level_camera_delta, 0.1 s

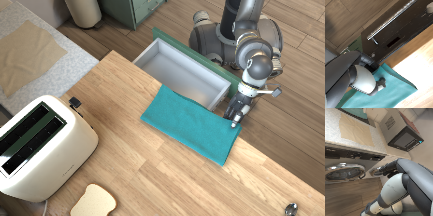R -158 581 932, -1 100 0, -100 -1 -9, 81, tips 13 -10 103, 18 89 104, 3 89 105, -11 90 102, -24 88 86. L 197 770 300, -54 17 -83, -13 -98 -13, 11, tips 14 -35 100, 17 -55 104, 3 -61 104, -11 -62 102, -23 -64 91. Camera 1696, -3 90 43, 100 4 0

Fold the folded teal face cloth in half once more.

R500500500 L500500500500500500519t498516504i500496501m500500501r500502500l500502500
